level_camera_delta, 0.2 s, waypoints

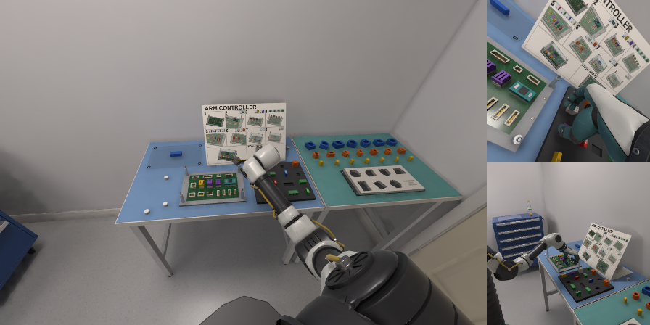R 66 610 583, 1 100 0, -11 0 99, 38, tips 15 21 124, 23 74 125, 6 73 125, -10 40 66, -21 39 60. Base. Head -36 40. Camera 687, 2 68 74, 100 -3 0

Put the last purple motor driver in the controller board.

R525508497500500500499t500500500i500500500m500500500r500500500l500500500 B500500500
